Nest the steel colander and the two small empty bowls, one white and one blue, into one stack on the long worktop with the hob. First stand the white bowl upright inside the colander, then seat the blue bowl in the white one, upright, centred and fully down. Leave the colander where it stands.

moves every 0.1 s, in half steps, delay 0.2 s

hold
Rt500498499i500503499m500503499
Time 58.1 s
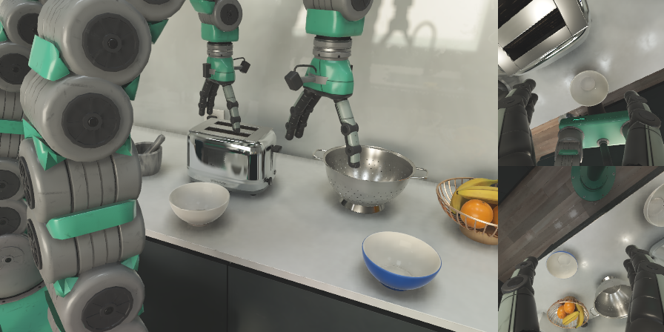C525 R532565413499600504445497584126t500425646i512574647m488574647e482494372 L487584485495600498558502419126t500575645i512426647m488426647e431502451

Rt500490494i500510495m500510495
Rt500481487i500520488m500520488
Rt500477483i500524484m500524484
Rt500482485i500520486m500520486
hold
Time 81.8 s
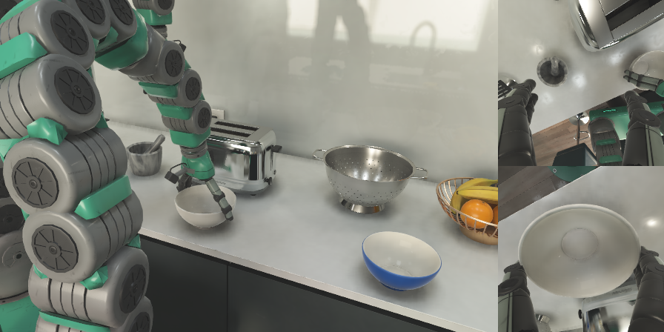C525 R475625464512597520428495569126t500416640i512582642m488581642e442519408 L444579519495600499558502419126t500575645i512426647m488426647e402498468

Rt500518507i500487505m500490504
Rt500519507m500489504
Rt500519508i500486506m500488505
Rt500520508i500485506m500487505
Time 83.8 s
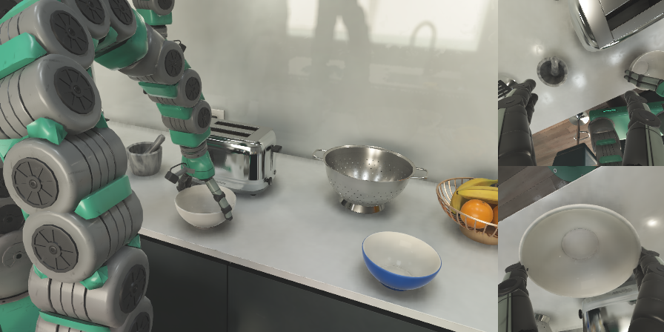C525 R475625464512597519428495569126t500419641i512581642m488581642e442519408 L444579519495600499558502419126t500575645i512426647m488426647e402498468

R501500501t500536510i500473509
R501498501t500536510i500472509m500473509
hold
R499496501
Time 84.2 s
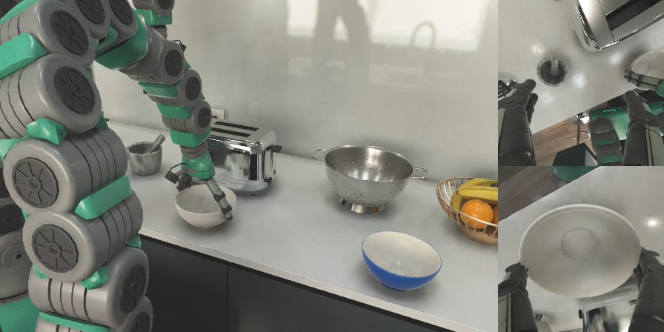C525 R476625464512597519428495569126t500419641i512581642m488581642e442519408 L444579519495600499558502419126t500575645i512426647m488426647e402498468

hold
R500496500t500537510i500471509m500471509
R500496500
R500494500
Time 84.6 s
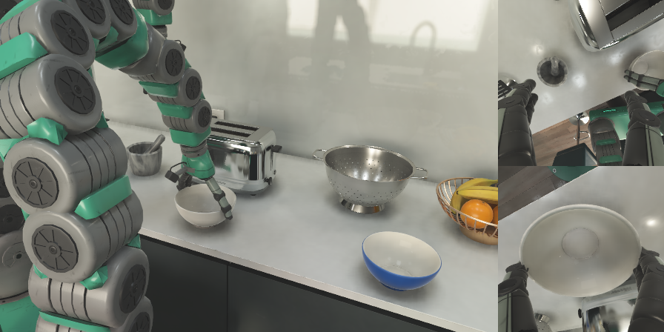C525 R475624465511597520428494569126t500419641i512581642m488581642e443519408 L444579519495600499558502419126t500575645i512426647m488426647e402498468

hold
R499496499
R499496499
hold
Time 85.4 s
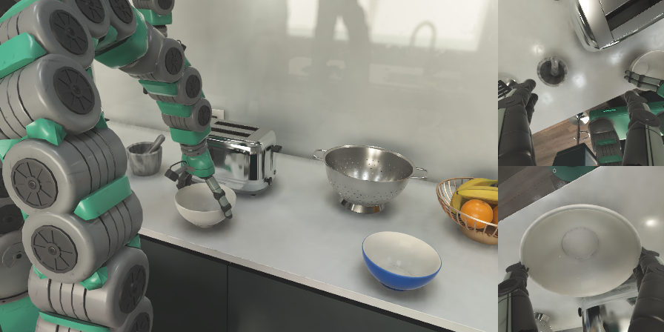C525 R475623464511597520428494569126t500419641i512581642m488581642e443519408 L444579519495600499558502419126t500575645i512426647m488426647e402498468

hold
hold
hold
hold
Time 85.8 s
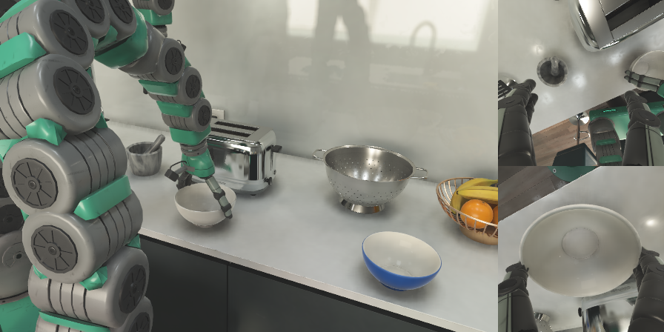C525 R475623464511597520428494569126t500419641i512581642m488581642e443519408 L444579519495600499558502419126t500575645i512426647m488426647e402498468

hold
hold
hold
hold
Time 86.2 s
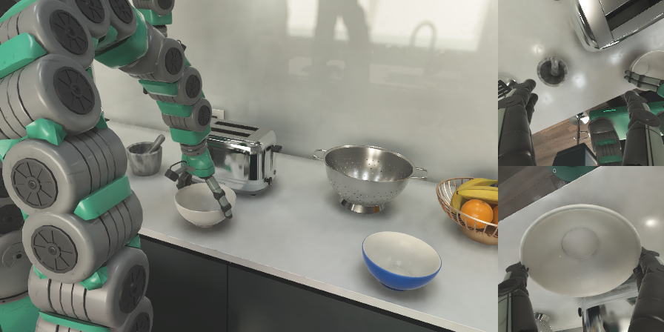C525 R475623464511597520428494569126t500419641i512581642m488581642e443519408 L444579519495600499558502419126t500575645i512426647m488426647e402498468

hold
hold
hold
hold
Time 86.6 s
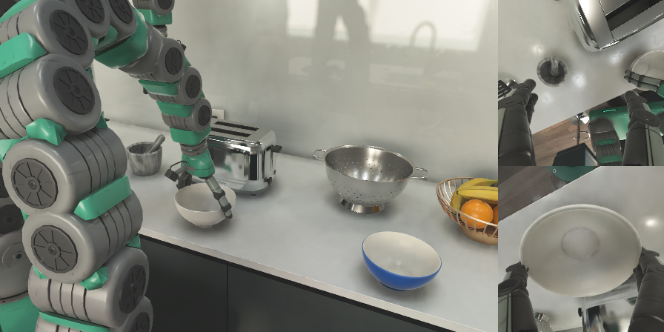C525 R475623464511597520428494569126t500419641i512581642m488581642e443519408 L444579519495600499558502419126t500575645i512426647m488426647e402498468

hold
hold
hold
hold
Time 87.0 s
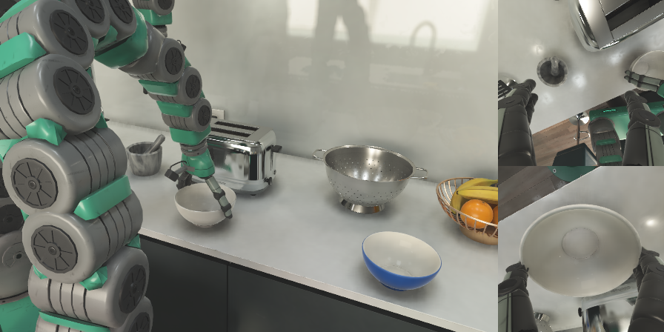C525 R475623464511597520428494569126t500419641i512581642m488581642e443519408 L444579519495600499558502419126t500575645i512426647m488426647e402498468

R500496500
Rt500536510i500470509
R501492499
R503490497
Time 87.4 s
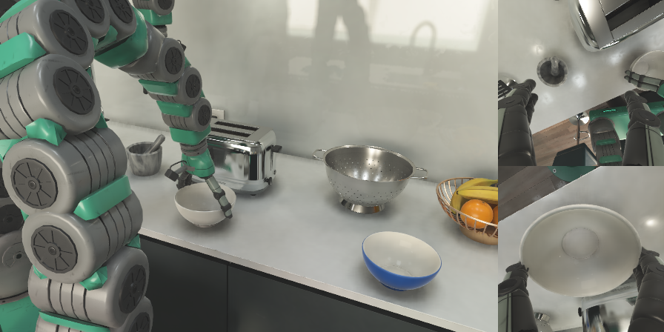C525 R475623464511597520428494569126t500419641i512581642m488581642e442519407 L444579519495600499558502419126t500575645i512426647m488426647e402498468

R506486495
R509484492
R512480492
R513480491
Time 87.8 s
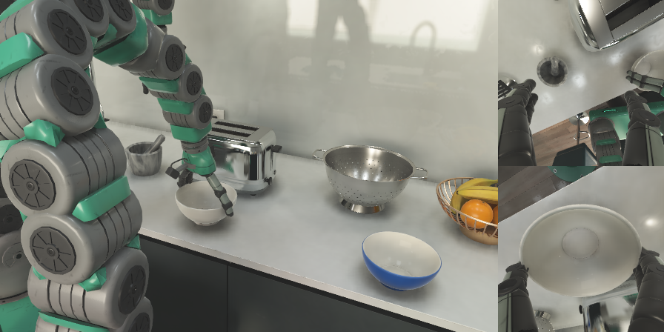C525 R476621464511597520428494569126t500419641i512581642m488581642e443518407 L444579519495600499558502419126t500575645i512426647m488426647e402498468

R517478489
R520478487
R525478486
R528476483
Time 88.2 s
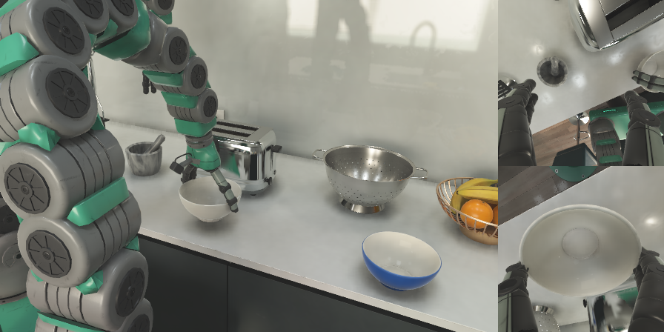C525 R480617461511597520428494569126t500419641i512581642m488581642e445515403 L444579519495600499558502419126t500575645i512426647m488426647e402498468

R532474482
R536474480
R541474479
R543472479
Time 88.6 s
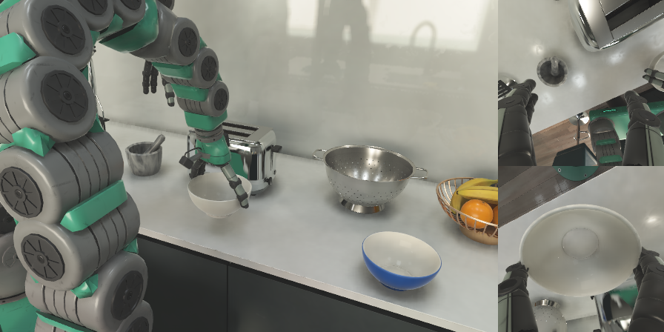C525 R486612458511597520428494569126t500419641i512581642m488581642e449512399 L444579519495600499558502419126t500575645i512426647m488426647e402498468

R547470484
R552470485
R556470490
R558470493
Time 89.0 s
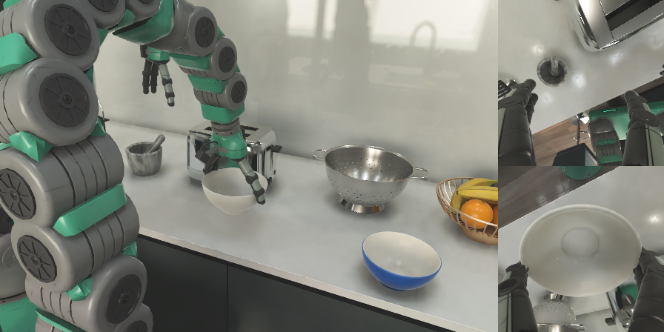C525 R496606454511597520428494569126t500419641i512581642m488581642e456509396 L444579519495600499558502419126t500575645i512426647m488426647e402498468

R558470495
R557472497499500499500
R558474501e534496507
R559474505e536496510
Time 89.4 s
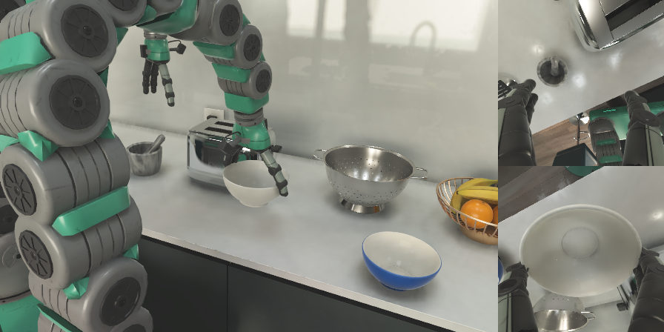C525 R508600452511597520428494569126t500419641i512581642m488581642e465507394 L444579519495600499558502419126t500575645i512426647m488426647e402498468

R561476507
R562478508t500535509m500470509
R562476514
R559476517
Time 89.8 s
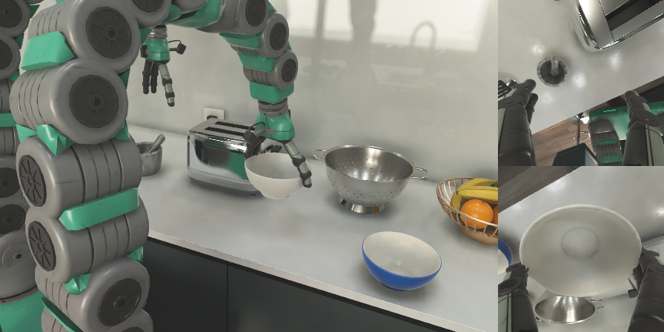C525 R521595454511597519428494569126t500419641i512581642m488581642e474506397 L444579519495600499558502419126t500575645i512426647m488426647e402498468

R557480518
R560480518
R560480521
R561480525
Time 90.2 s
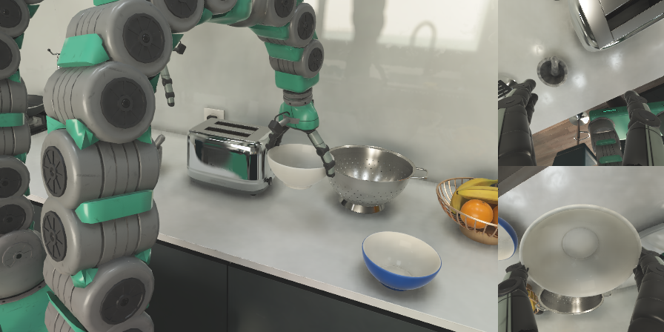C525 R533591457511598519428495569126t500419641i512581642m488581642e484506400 L444579519495600499558502419126t500575645i512426647m488426647e402498468

R557484529
R555482531
R555484534
R555486534
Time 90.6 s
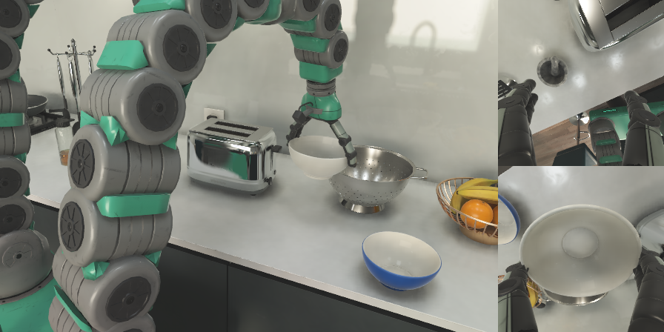C525 R545587463511598519428495569126t500419641i512581642m488581642e495508405 L444579519495600499558502419126t500575645i512426647m488426647e402498468

R552488533
R552488536
R549492536
R549494539
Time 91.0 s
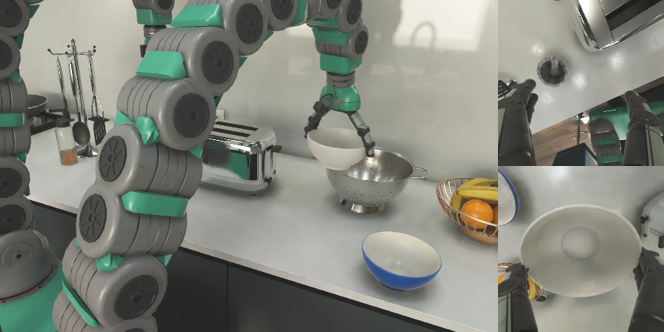C525 R556585470511598519428495569126t500419641i512581642m488581642e505513411 L444579519495600499558502419126t500575645i512426647m488426647e402498468

R549496542
R546496542
R548500543
R545504543
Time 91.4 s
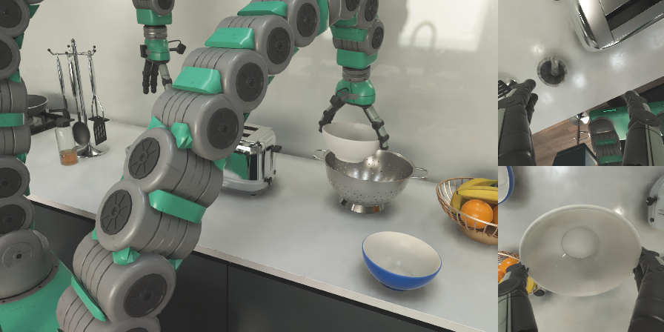C525 R565584477511598519428495569126t500419641i512581642m488581642e513518417 L444579519495600499558502419126t500575645i512426647m488426647e402498468

R542510543
R538516538
R532518535
R527524532
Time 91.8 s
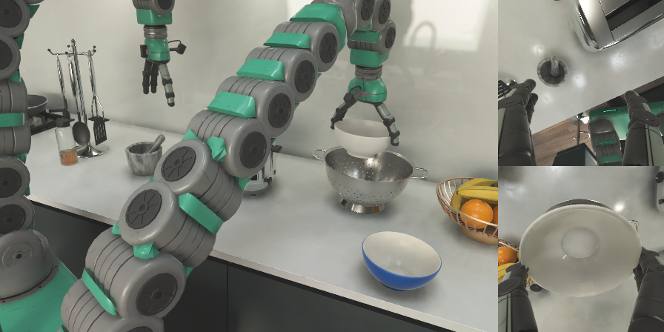C525 R575585487511597519428495569126t500419641i512581642m488581642e526532428 L444579519495600499558502419126t500575645i512426647m488426647e402498468

R520526525
R516530518e508526517
R512532513e498506510
R507530510
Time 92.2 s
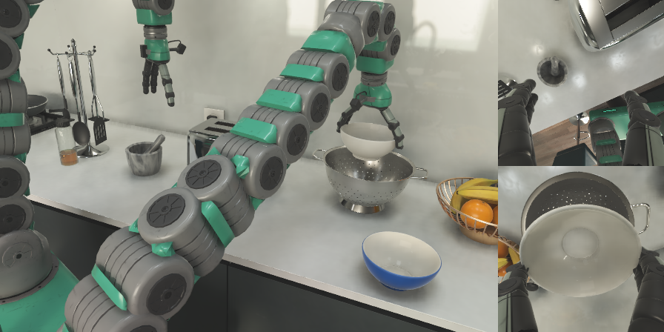C525 R580591492511597519428495569126t500419641i512581642m488581642e532543434 L444579519495600499558502419126t500575645i512426647m488426647e402498468

R503528503
R500526503
R501520501
R501518499
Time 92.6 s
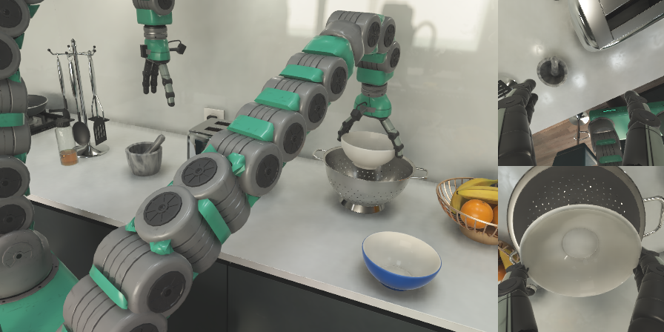C525 R581596494511597519428495569126t500419641i512581642m488581642e532543435 L444579519495600499558502419126t500575645i512426647m488426647e402498468

R501512499
R500504500
R500502500
R499502501
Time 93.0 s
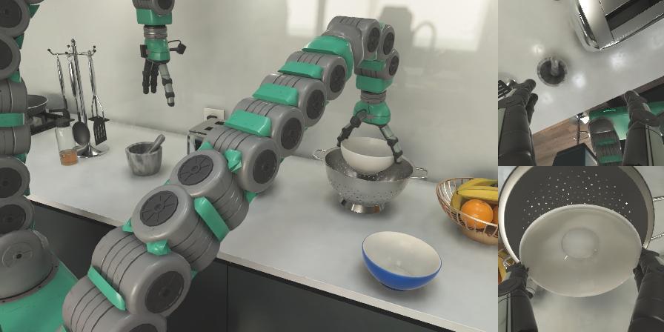C525 R581600494512597520428495569126t500419641i512581642m488581642e531542434 L444579519495600499558502419126t500575645i512426647m488426647e402498468

hold
hold
hold
R501500499
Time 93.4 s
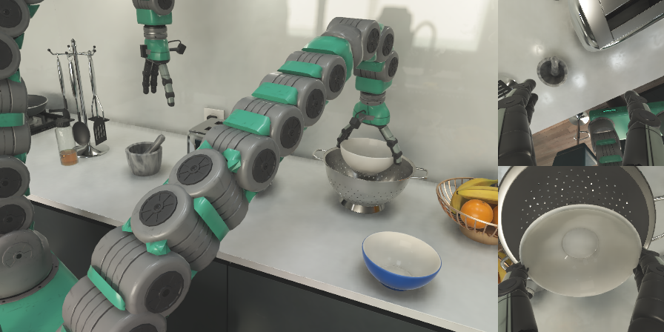C525 R581601494512597520428495569126t500419641i512581642m488581642e531542434 L444579519495600499558502419126t500575645i512426647m488426647e402498468

R500504497
R500508497
R500512497t500534509i500469509m500469509
R502518496
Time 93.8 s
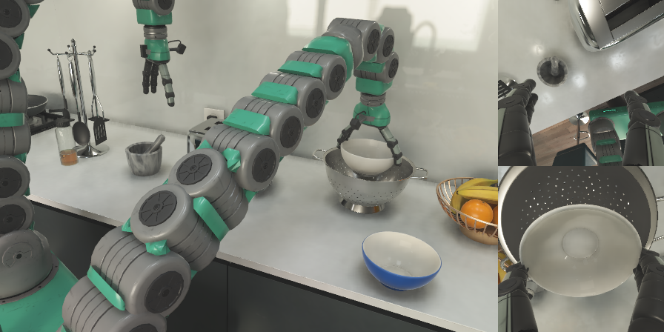C525 R581602494512597519428495569126t500419641i512581642m488581642e531542434 L444579519495600499558502419126t500575645i512426647m488426647e402498468

R502522496
R500526497
R500528497
R500526497
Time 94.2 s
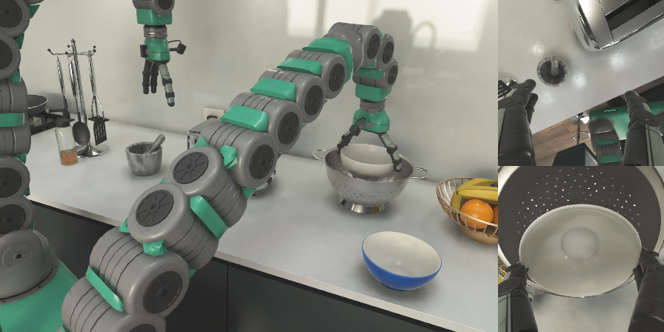C525 R581606493512597520428495569126t500419641i512581642m488581642e531542433 L444579519495600499558502419126t500575645i512426647m488426647e402498468

R501524499
R499526499
R499526499
R500520500
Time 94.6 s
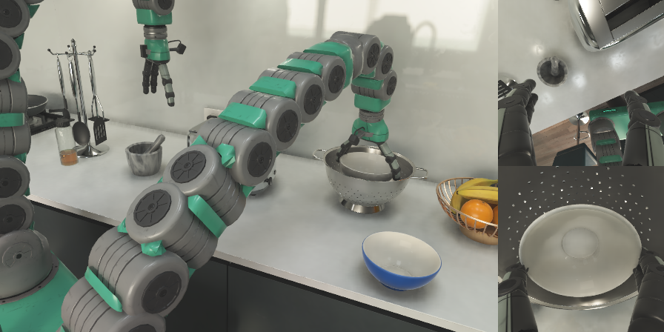C525 R581612493512597520428495569126t500419641i512580642m488581642e531543433 L444579519495600499558502419126t500575645i512426647m488426647e402498468

R501514501
R500510500
R500506500
hold
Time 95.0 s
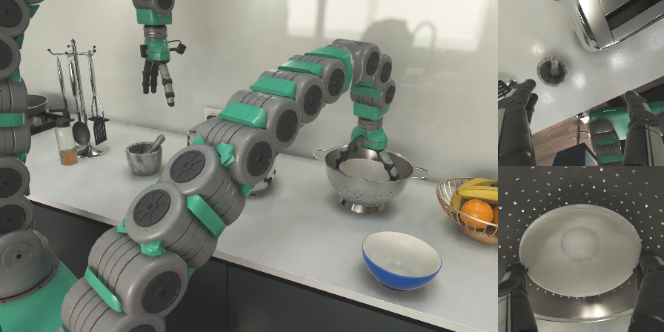C525 R581617493512597520428495569126t500419641i512580642m488581642e531544433 L444579519495600499558502419126t500575645i512426647m488426647e402498468

hold
hold
hold
R500502500
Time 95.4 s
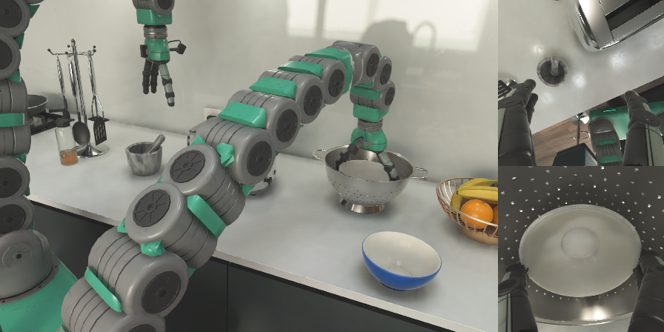C525 R582617493512597520428495569126t500419641i512580642m488581642e531544433 L444579519495600499558502419126t500575645i512426647m488426647e402498468

R500504500
R500504500
R497502500
R497502500
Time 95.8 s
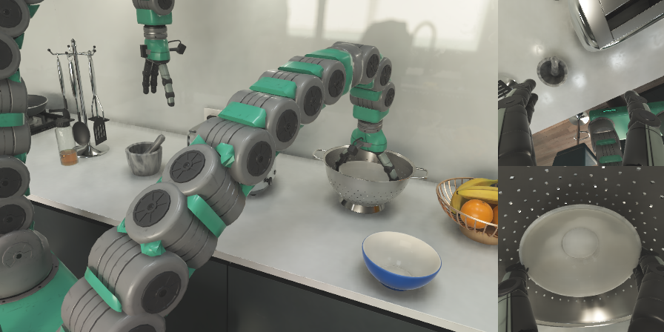C525 R582618493512597520428495569126t500419641i512580642m488581642e531545433 L444579519495600499558502419126t500575645i512426647m488426647e402498468

hold
R501502499
R501502499
R500504500
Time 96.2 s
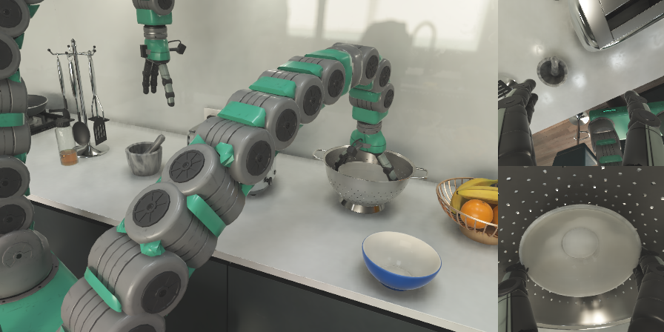C525 R581619493512597520428495569126t500419641i512580642m488581642e531545433 L444579519495600499558502419126t500575645i512426647m488426647e402498468

R500504500
R500498500
hold
hold
